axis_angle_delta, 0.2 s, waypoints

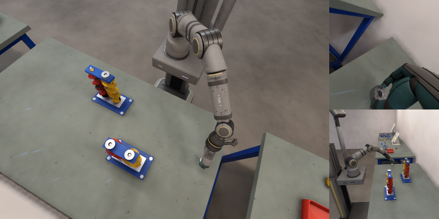R 543 367 803, 0 0 -100, 100 1 0, 14, tips 13 19 104, 13 56 105, 6 36 57. Base. Camera 707 188 1502, -41 -12 -90, -44 89 8

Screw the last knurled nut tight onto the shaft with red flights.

position: -1.2 -3.5 5.7; rotation: -0.01 0.00 1.00 5.0; gripper: 0.1; thumb: 0.1 1.1 -0.3; index: 0.1 -1.1 -0.3; middle: 0.0 0.0 -0.1
base: 0.0 0.0 0.0
